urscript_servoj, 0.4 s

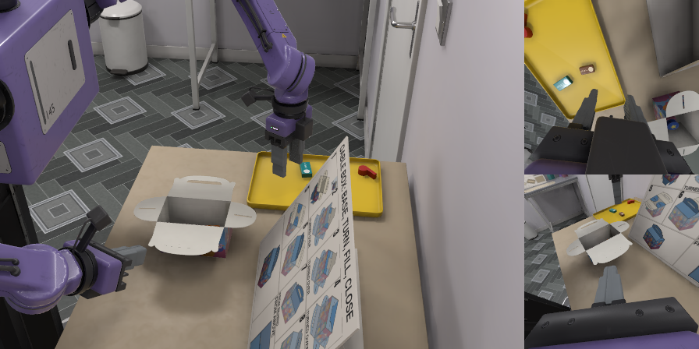R joints 26 116 110 143 12 -27 56, 310 -223 141, 37 79 -50, 91 -42 0, 0. L joints 115 20 47 90 -44 -69 42, 528 106 114, 0 -1 -100, -50 -87 1, 48. Torso joints 771. Base. Camera 601 -916 837, -10 80 -59, 99 12 0
servoj([0.4484, 2.0212, 1.9170, 2.4985, 0.2154, -0.4749, 0.9777]) # right
rq_move(255) # right
servoj([2.0006, 0.3557, 0.8198, 1.5769, -0.7657, -1.2022, 0.7344]) # left
rq_move(124) # left
set_torso([0.771])
set_base([0.000, 0.000, 0.0000])

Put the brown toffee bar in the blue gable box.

servoj([0.4481, 2.0179, 1.9142, 2.4958, 0.2150, -0.4745, 0.9746]) # right
rq_move(254) # right
servoj([1.9232, 0.3571, 0.7635, 1.4058, -0.7308, -1.1809, 0.8585]) # left
set_torso([0.772])
